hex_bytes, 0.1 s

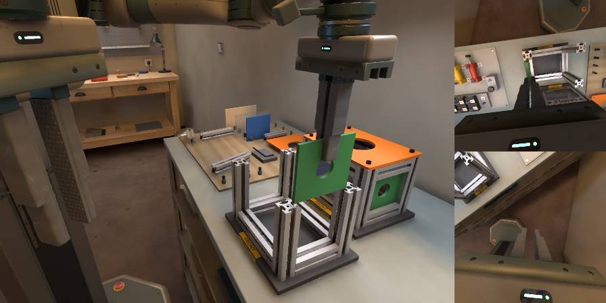R -152 149 193, 0 100 0, -32 0 -95, 20. L 151 171 376, 0 100 0, -40 0 92, 5. Base. Camera 422, -1 41 91, 100 3 0

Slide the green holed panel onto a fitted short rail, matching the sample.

800800800800800800D8680180181A800800800FF7800800800
